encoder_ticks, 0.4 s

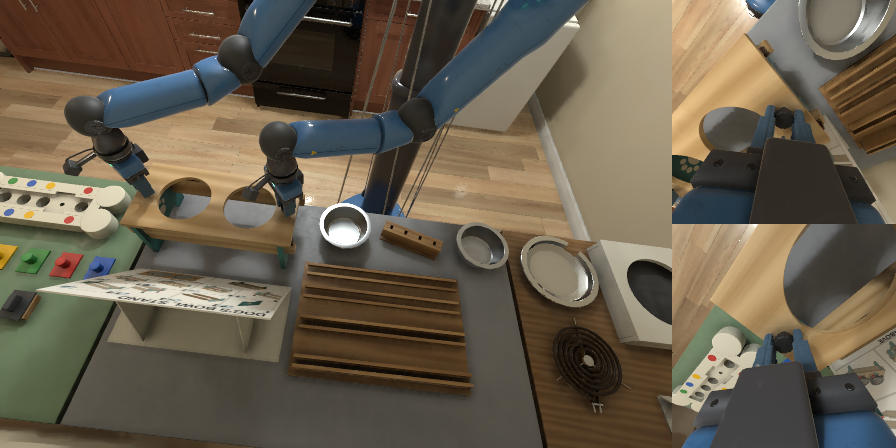R joints 30 43 50 0 -93 166, 597 -509 174, 0 0 -100, 27 96 0, 26. L joints -44 33 68 0 -101 -166, 476 -163 175, 0 0 -100, 50 87 0, 26. Torso joints 844. Base. Camera 843 95 833, -49 -16 -86, -43 90 8
2384,2539,2613,2048,992,3939,26,1549,2425,2819,2046,901,157,26,844,0,0,2048

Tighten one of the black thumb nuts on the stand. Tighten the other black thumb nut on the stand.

2384,2543,2603,2048,993,3939,41,1550,2428,2812,2046,905,156,41,844,0,0,2048
